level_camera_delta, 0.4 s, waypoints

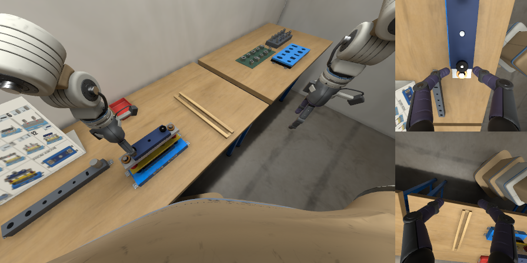R 347 362 297, 0 100 0, -59 0 -81, 68, tips 0 -43 146, 0 42 147. L -233 397 199, 0 100 0, 73 0 -68, 45, tips 0 31 146, 0 -31 147. Base. Head -9 56. Camera 597, 0 83 55, 100 0 0

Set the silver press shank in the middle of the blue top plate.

R500500500500500500499t500499500i500500500 L432492499500451500501t500501500i500499500 B500500500 E500500
